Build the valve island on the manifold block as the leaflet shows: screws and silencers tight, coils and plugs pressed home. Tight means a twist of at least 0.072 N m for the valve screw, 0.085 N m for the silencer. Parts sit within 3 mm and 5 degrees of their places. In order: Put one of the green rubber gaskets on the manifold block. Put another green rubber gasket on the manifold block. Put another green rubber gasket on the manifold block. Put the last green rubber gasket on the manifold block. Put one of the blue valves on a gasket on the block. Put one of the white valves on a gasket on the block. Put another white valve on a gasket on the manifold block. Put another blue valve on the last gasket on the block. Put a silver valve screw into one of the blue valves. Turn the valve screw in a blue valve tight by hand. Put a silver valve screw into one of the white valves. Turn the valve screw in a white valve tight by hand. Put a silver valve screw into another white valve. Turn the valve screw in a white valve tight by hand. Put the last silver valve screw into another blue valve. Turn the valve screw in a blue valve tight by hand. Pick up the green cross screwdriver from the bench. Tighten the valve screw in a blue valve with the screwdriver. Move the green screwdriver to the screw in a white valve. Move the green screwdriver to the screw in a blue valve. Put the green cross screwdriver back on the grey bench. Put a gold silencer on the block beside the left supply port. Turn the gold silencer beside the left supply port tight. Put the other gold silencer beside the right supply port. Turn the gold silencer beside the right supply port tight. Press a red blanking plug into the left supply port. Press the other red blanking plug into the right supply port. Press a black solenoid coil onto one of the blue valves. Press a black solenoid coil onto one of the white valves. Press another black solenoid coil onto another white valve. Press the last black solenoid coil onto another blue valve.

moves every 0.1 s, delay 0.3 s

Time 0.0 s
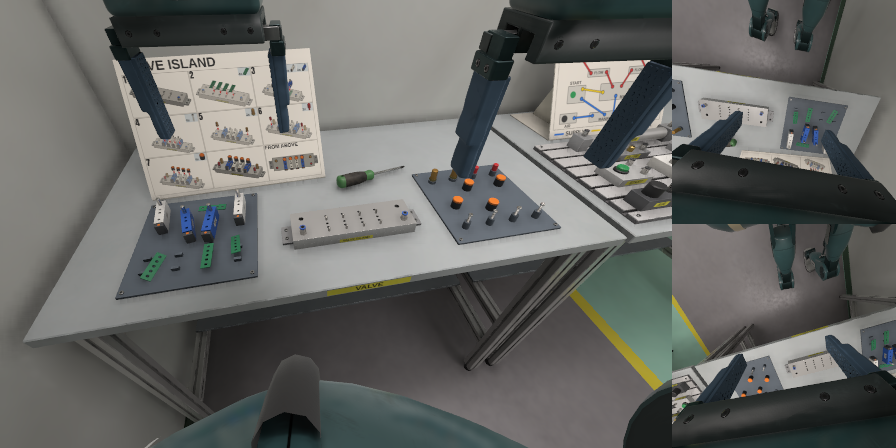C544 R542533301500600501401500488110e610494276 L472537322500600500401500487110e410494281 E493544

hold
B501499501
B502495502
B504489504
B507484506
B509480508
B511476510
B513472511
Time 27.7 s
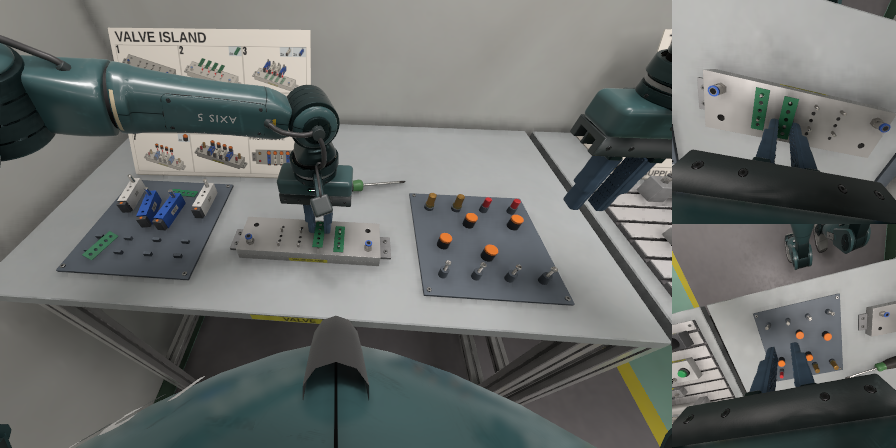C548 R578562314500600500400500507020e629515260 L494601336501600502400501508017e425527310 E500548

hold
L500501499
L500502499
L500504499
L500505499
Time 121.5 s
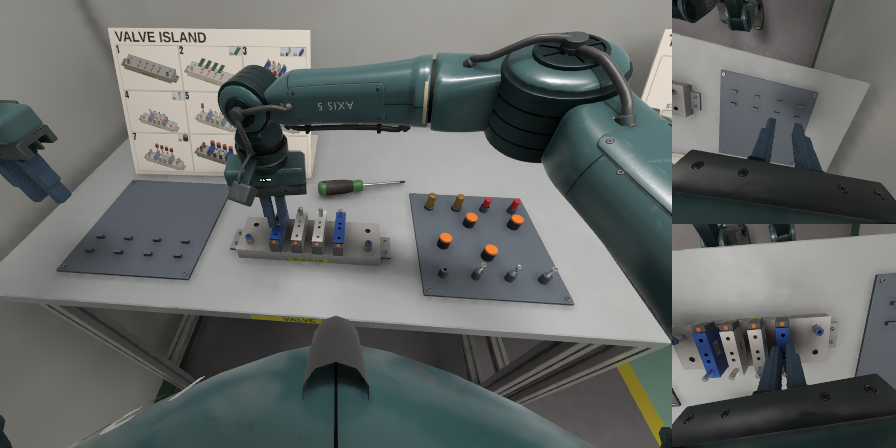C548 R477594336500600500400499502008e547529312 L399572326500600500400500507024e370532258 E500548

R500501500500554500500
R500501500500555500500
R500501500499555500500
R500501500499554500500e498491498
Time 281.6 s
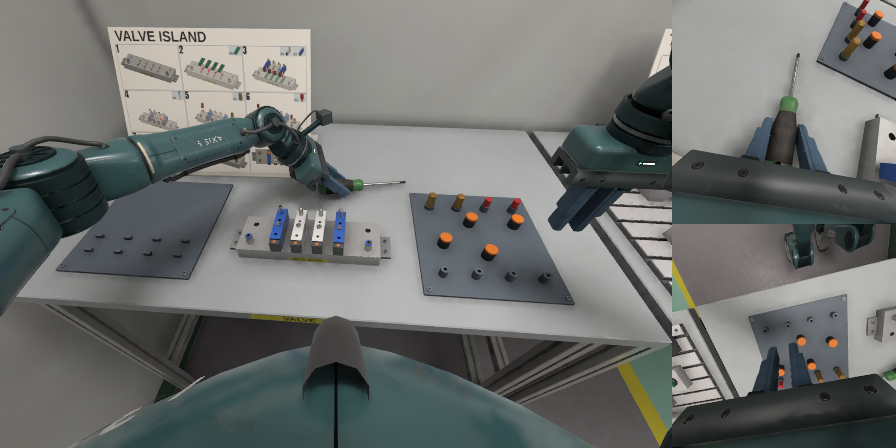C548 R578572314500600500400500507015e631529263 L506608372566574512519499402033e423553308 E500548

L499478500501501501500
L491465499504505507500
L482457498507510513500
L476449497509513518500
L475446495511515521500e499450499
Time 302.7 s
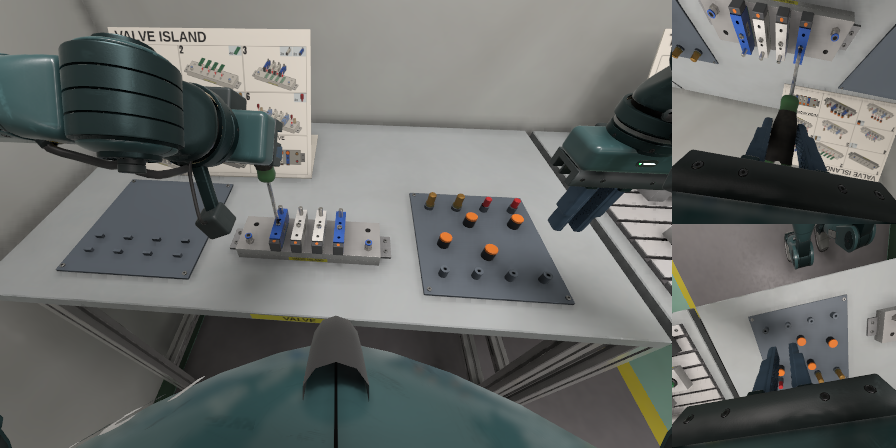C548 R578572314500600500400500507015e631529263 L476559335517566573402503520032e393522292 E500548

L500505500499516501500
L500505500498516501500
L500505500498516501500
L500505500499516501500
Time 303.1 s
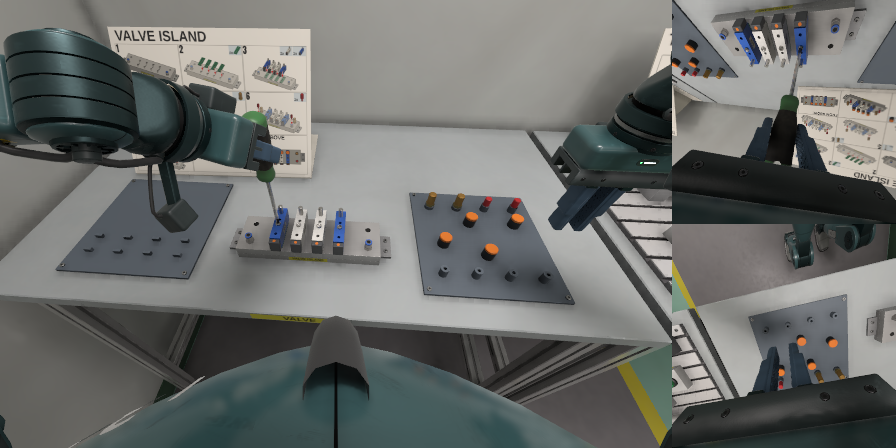C548 R578572314500600500400500507015e631529263 L477559335535566567410503544032e384526284 E500548

L500505499499516501500
L500505499499516501500
L500505499499517501500
L500505499499517501500
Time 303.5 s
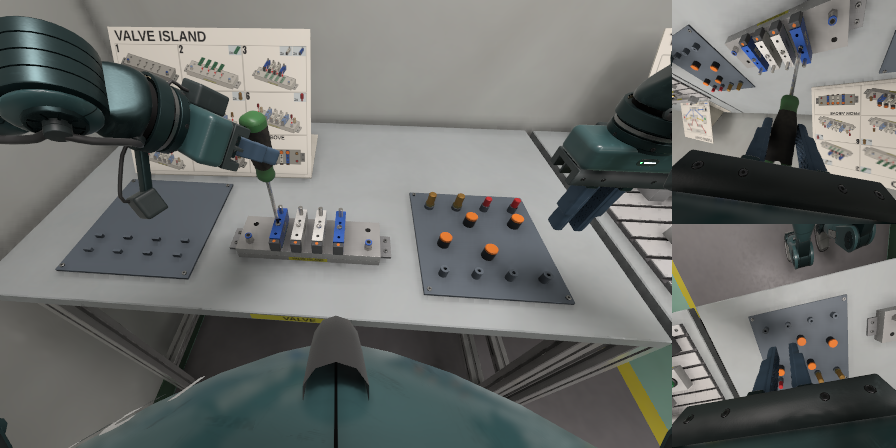C548 R578572314500600500400500507015e631529263 L477559335550566556423503564032e380528278 E500548

L499505500499515501500
L499505500499510500500
hold
L500505500499501501500
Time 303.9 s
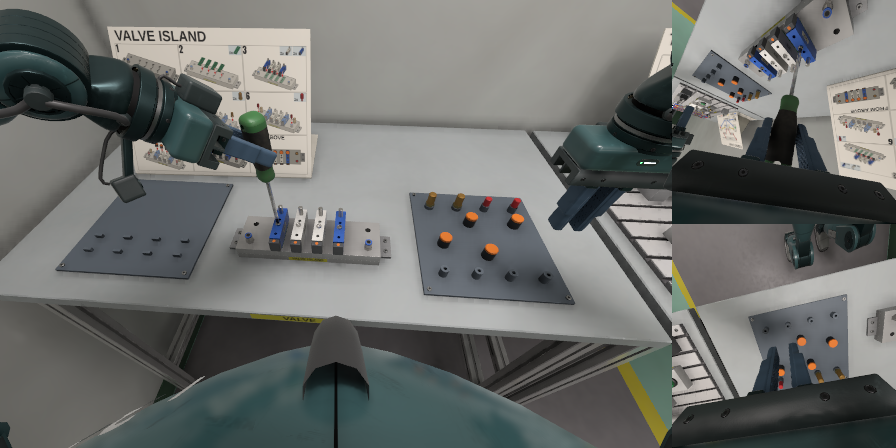C548 R578572314500600500400500507015e631529263 L477559335562566543441503581032e377530275 E500548

hold
L500504500
L500500500e502502503
L500494500499499501500e501503503
L500493500499491501500
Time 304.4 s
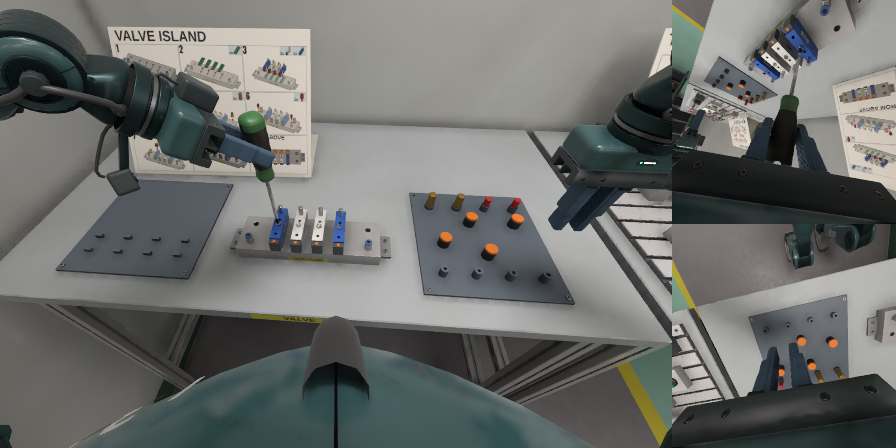C548 R578572314500600500400500507015e631529263 L477559335565566539446503584032e377531274 E500548

L499496500500482501500
L499499501500476500500
L499499502500474500500
L500499502500473500500
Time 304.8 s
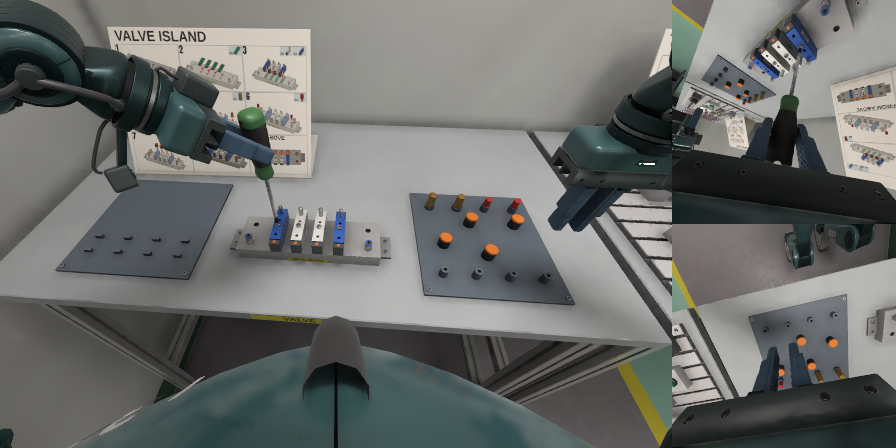C548 R578572314500600500400500507015e631529263 L477557335562567541442504581032e378532275 E500548

L500500501500472500500
L499500501500472500500
L498500501500472499500
L499499500500472499500
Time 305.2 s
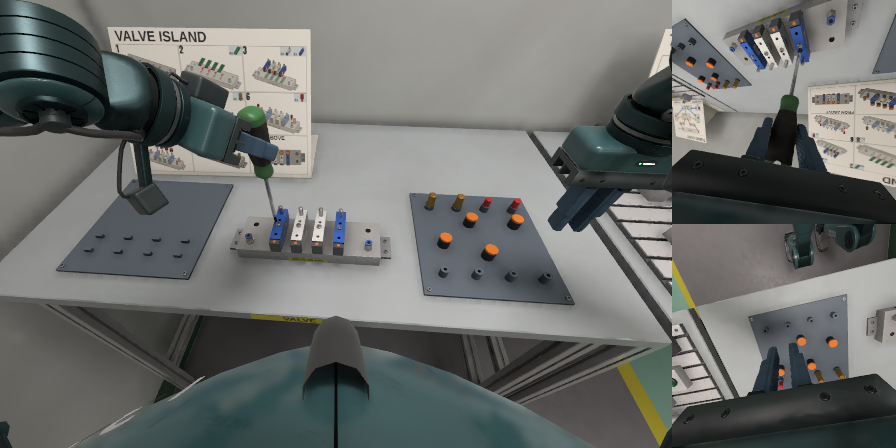C548 R578572314500600500400500507015e631529263 L477557335541567561416503554032e382528281 E500548

L499499500500472500500
L499500500500472500500e540485525
L499500500500472500500e540480520
L500500500500472500500e540474515
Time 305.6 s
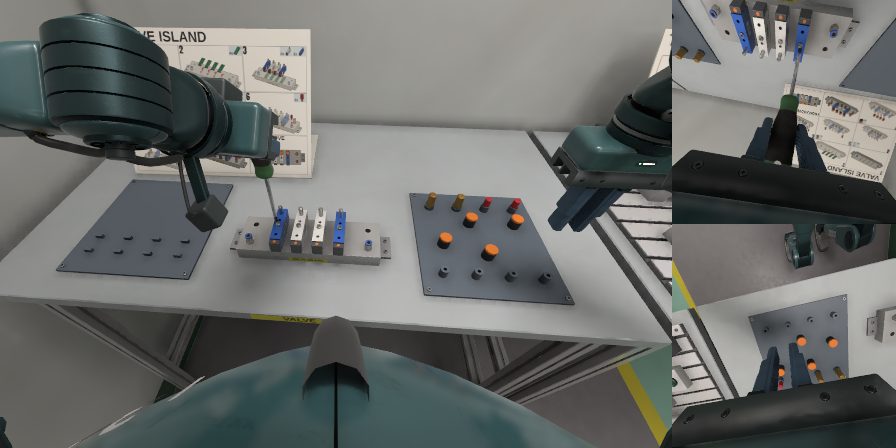C548 R578572314500600500400500507015e631529263 L476557335513567573401503515032e394524292 E500548

L500500500500473500500e539471509
L499500499500473500500e538472505
L499500499499474500500e535475502
L500499499500483500500
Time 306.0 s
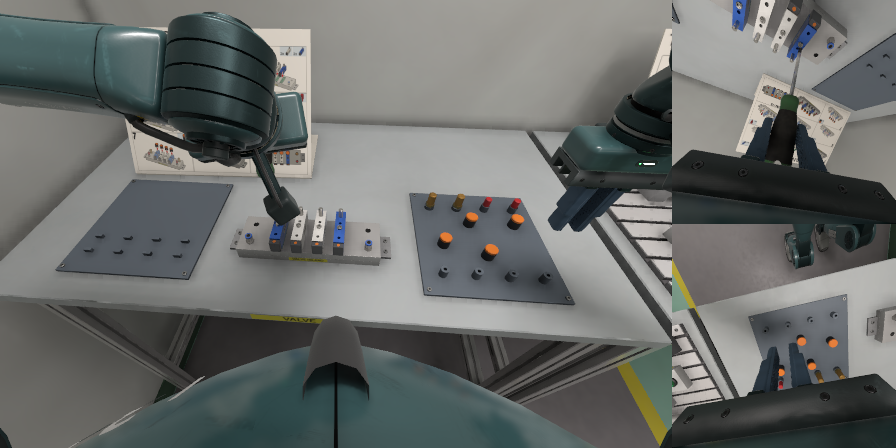C548 R578572314500600500400500507015e631529263 L476557336481567572404503473032e411515302 E500548

L500499500500494500500
hold
L500500500
hold
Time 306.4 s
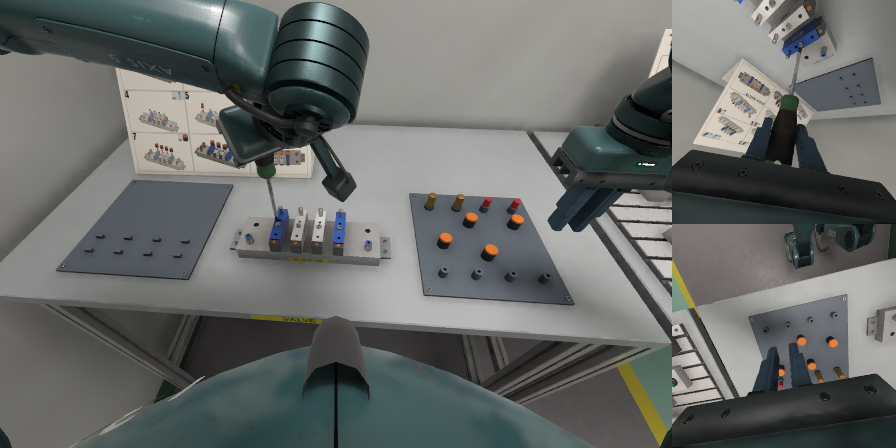C548 R578572314500600500400500507015e631529263 L475557336457567561419502441032e424505303 E500548

L500501500501500500500e501495497
L498502500e501492496
L499503500e501493497
L499504500e502494497
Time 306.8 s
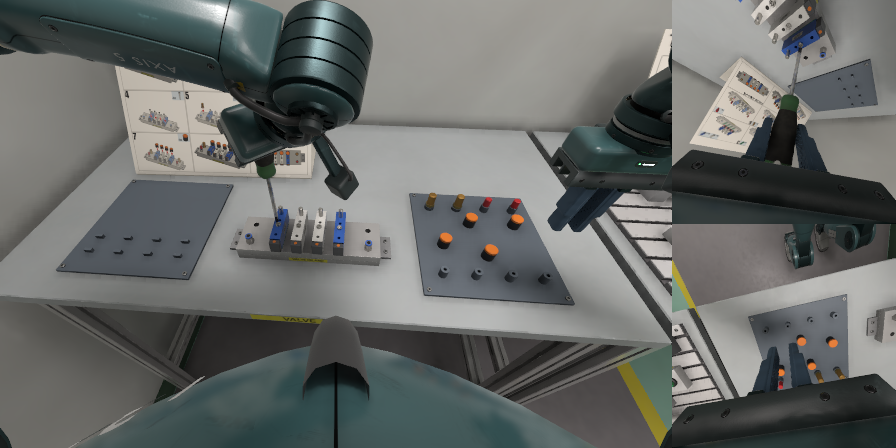C548 R578572314500600500400500507015e631529263 L475557336457567560420502440032e425506303 E500548

L500505500e503494497
L500505500e503494498
L500506500e503494498
L500507501e503495498
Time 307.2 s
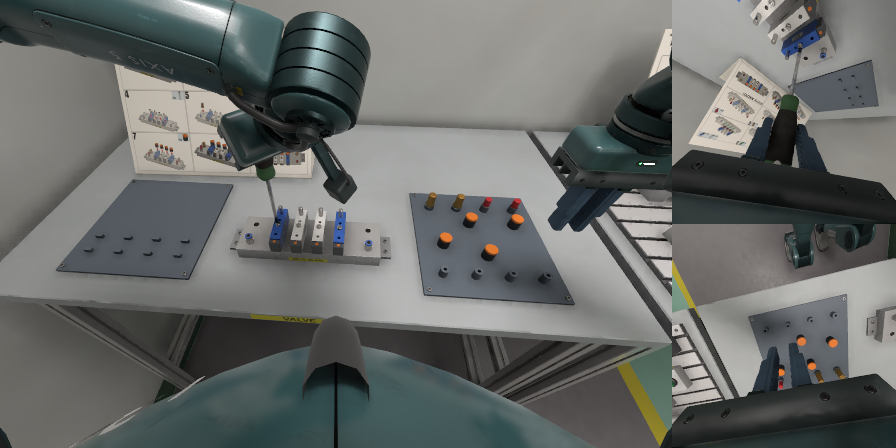C548 R578572314500600500400500507015e631529263 L475558336457567561420503440032e425502302 E500548

Le502498499
hold
hold
L500507501499507499500e493498496
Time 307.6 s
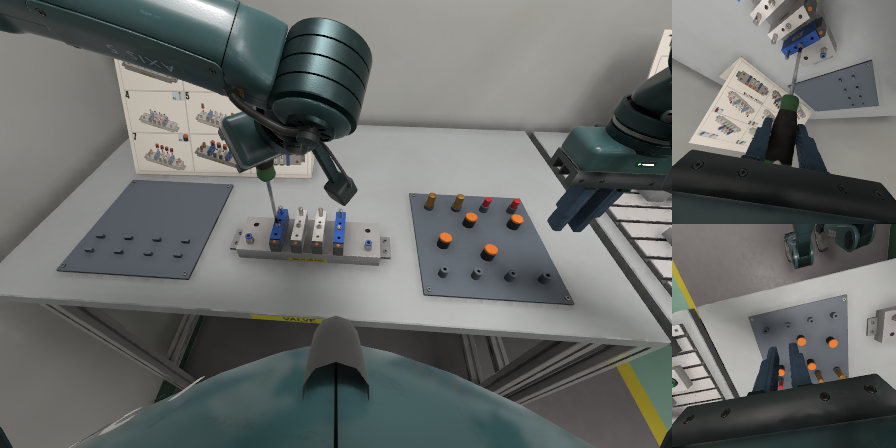C548 R578572314500600500400500507015e631529263 L475558336456566561420503440032e427499301 E500548

L500507501499514499500e485496493
L500507501499517499500
L500507502499517499500
L500507502499516500500
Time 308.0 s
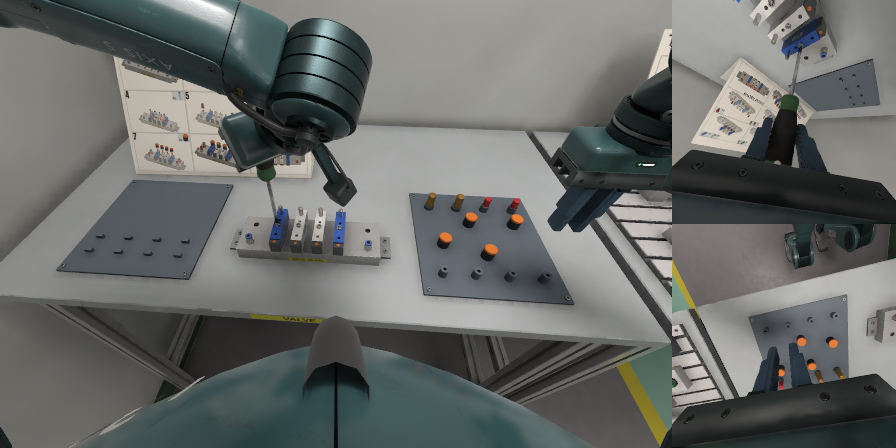C548 R578572314500600500400500507015e631529263 L475558336458566563418502443032e426497299 E500548

L500507502499516500500
L500507502498516500500
L500507501498516500500
L500507501499517500500
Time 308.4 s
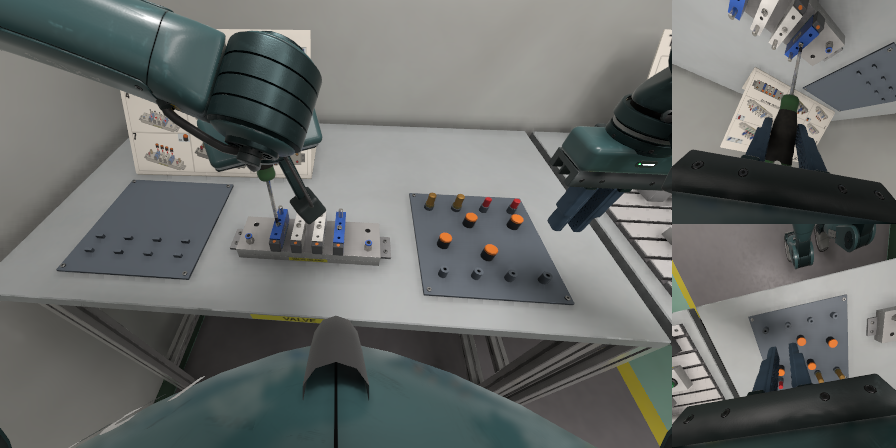C548 R578572314500600500400500507015e631529263 L475558336475565572406503465032e418497296 E500548

L500507501499517500500
L500507501498516500500
L500507501498516500500
L500507501499517500500
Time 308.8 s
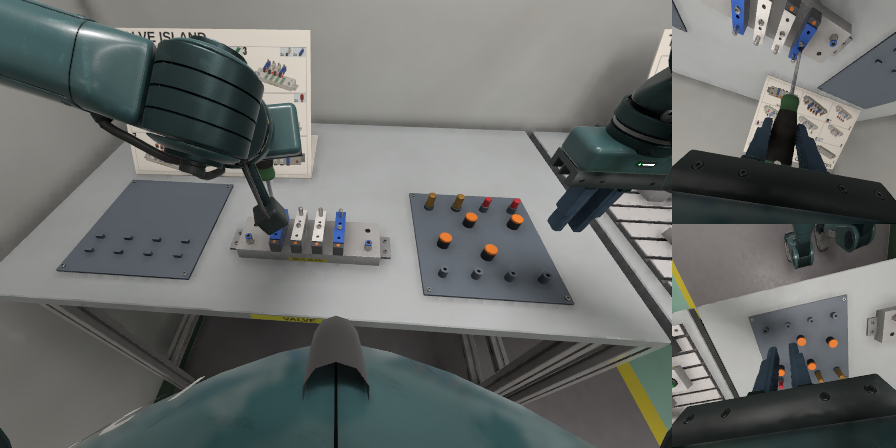C548 R578572314500600500400500507015e631529263 L476558336493565576401503489032e407500292 E500548

L500507500499517501500
L500507500499517501500e480511486
L500507501498516501500
L500507501498516501500
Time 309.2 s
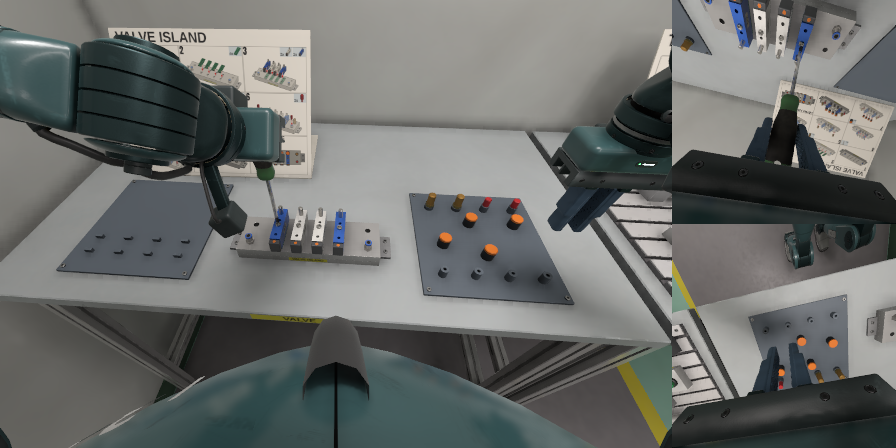C548 R578572314500600500400500507015e631529263 L476558336512565575401504513032e396504287 E500548

L500504501499516501500
L500504500500516501500
L500504500500515501500
L499504500500510501500
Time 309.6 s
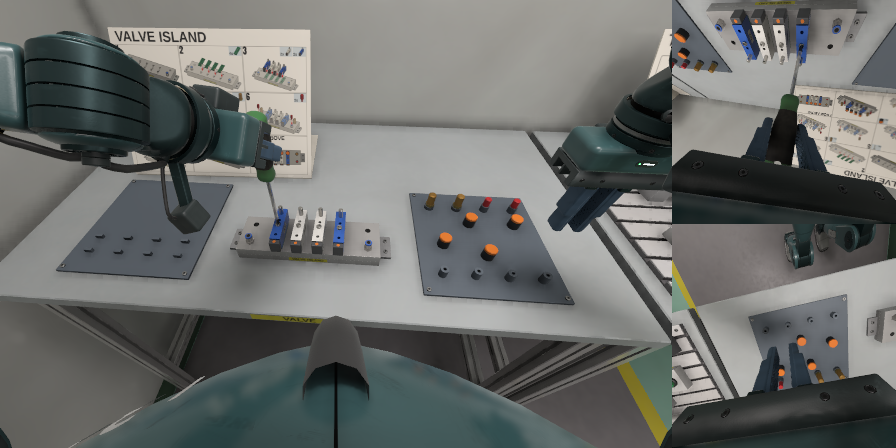C548 R578572314500600500400500507015e631529263 L476559336530566569407504537032e388509280 E500548

hold
L499504501
hold
L499503501
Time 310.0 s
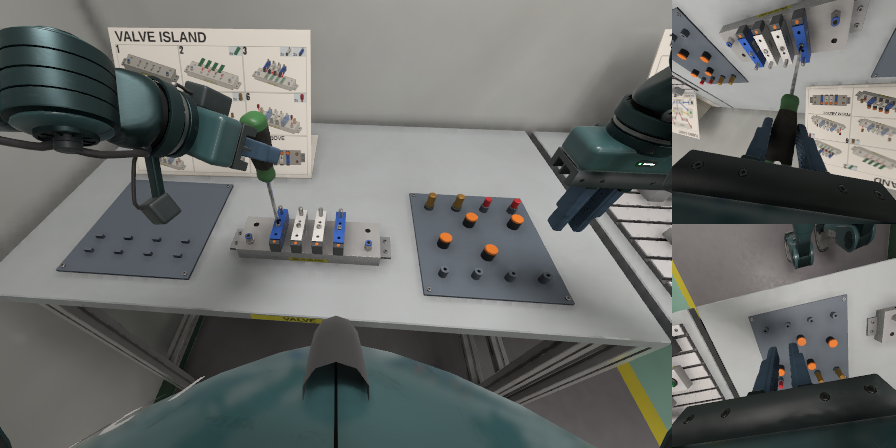C548 R578572314500600500400500507015e631529263 L477559336543565562416504554032e383512275 E500548

L499498501
L500493500500499501500
L502491500500490501500e512485507
L505494499500481501500e522478516
L508499500500476501500
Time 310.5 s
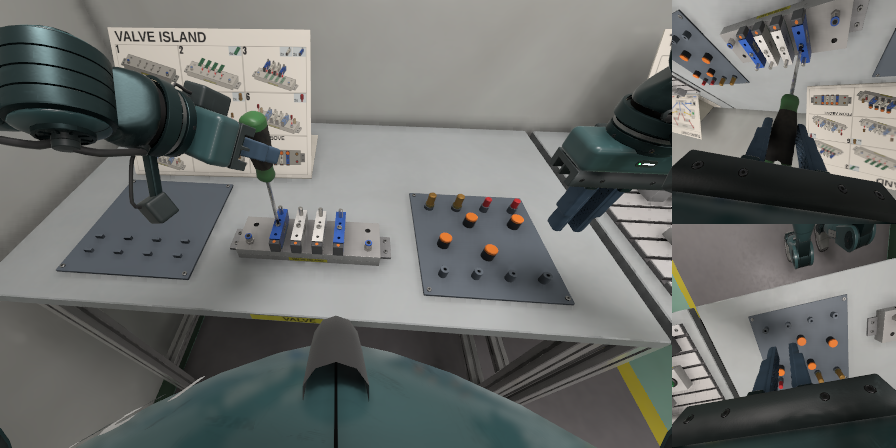C548 R578572314500600500400500507015e631529263 L476559336544566561416504555032e382512275 E500548

L508500500500474500500
L507500500501473499500
L507500499501473500500
L508500499500473500500
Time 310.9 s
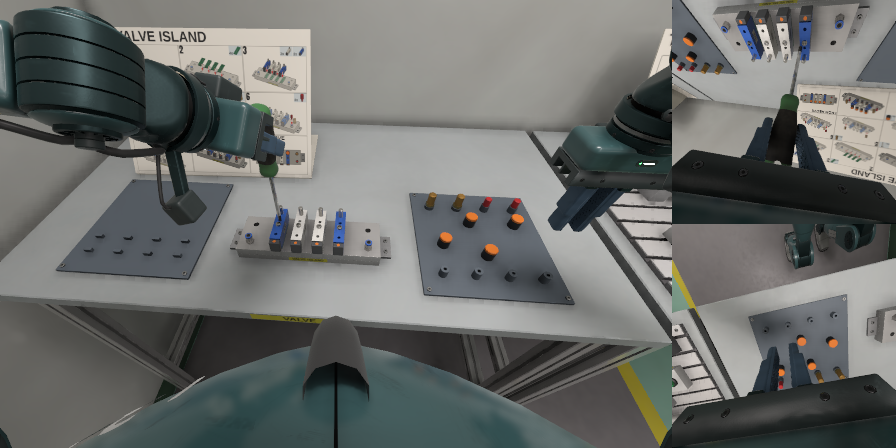C548 R578572314500600500400500507015e631529263 L478556336527567570406503533032e391504282 E500548

L508500499500473500500
L507500499499474500500e548489513
L506501498499476500500e542492509
L504500499500485500500
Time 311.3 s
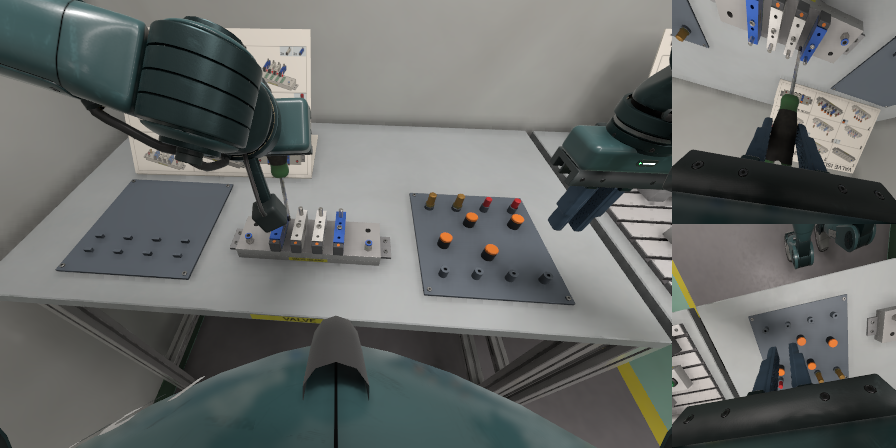C548 R578572314500600500400500507015e631529263 L482556336496566575400503493032e412496292 E500548

hold
hold
hold
hold
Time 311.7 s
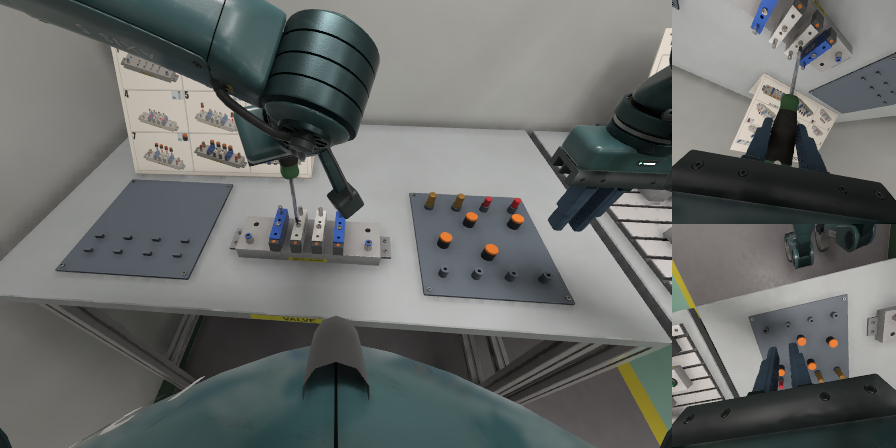C548 R578572314500600500400500507015e631529263 L484556335472566569408502461032e429493297 E500548

L501501499501500500500
L501502499502500501500
L500504499
L500505499
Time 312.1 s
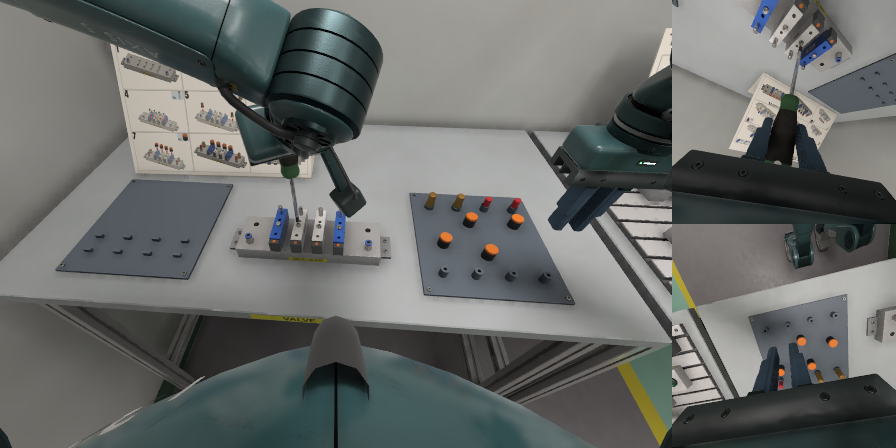C548 R578572314500600500400500507015e631529263 L484556335472566569408503460032e429493297 E500548

L500505500
L500504500
L499503500
L499504500
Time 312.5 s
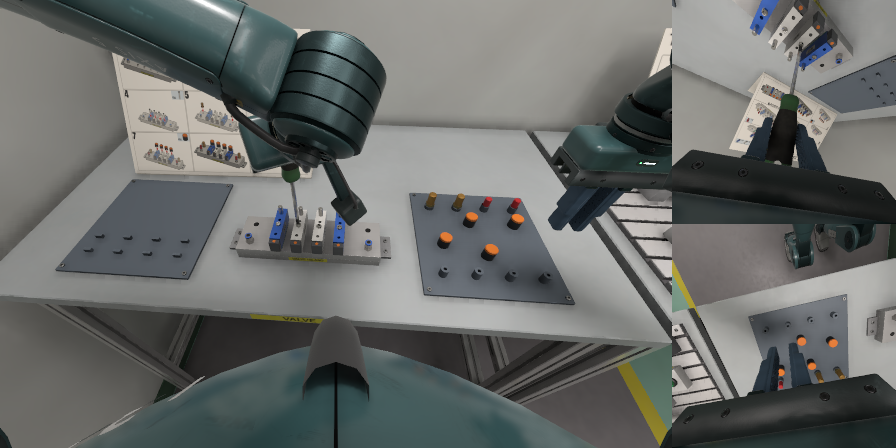C548 R578572314500600500400500507015e631529263 L484558335471565570408502461032e430493297 E500548

hold
hold
L500504501500507500500
L500504501500514500500
L500504501499516500500
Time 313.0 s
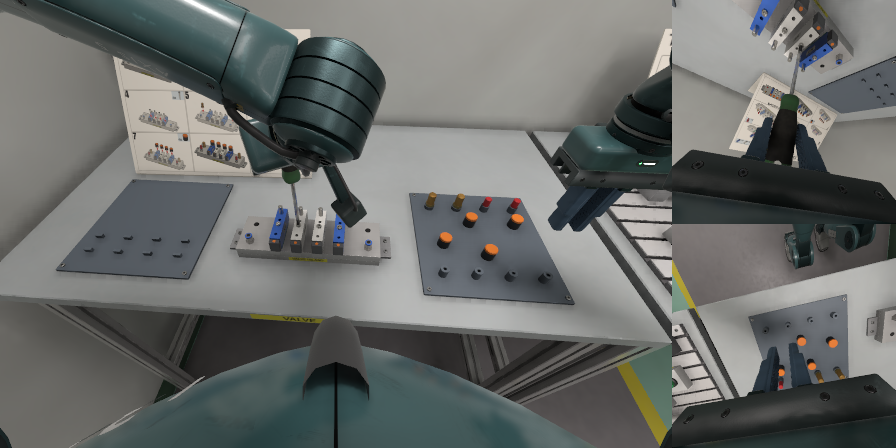C548 R578572314500600500400500507015e631529263 L484558335472565571408503461032e430494298 E500548

L500504501499516500500
L500504501499516501500
L500504500499516501500
L500504500499516500500
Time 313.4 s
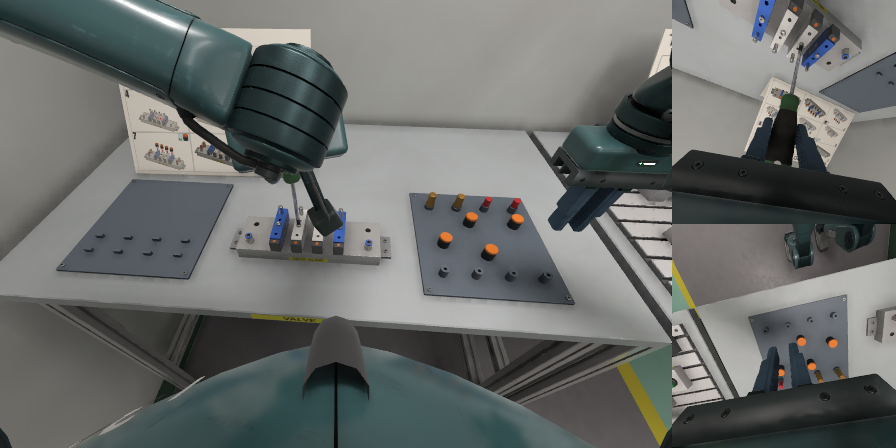C548 R578572314500600500400500507015e631529263 L485558335485564575402503479032e424494296 E500548

L500504501499516500500
L500503500499517501500
L500503500500517501500
L500503500500516501500e476508489
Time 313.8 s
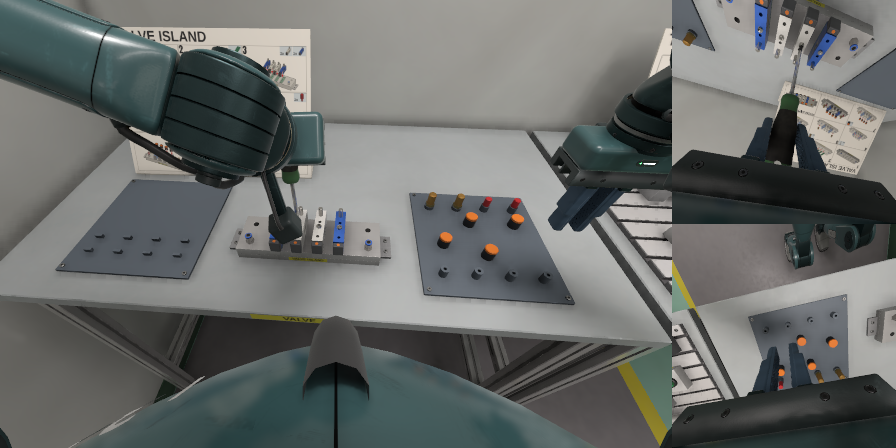C548 R578572314500600500400500507015e631529263 L485559335504564577400503502032e413497294 E500548

L500503500499516501500
L500503500499517501500
L500503500500517501500
L500503500500513501500
